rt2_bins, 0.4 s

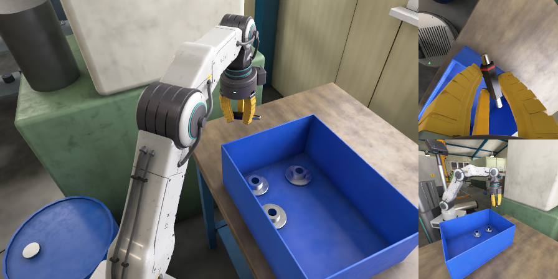R 551 -24 1106, 8 0 -100, 99 13 8, 28. Camera -24 -213 1608, 65 32 -69, 39 -92 -6

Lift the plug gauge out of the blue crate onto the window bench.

0 164 158 97 130 126 117 245
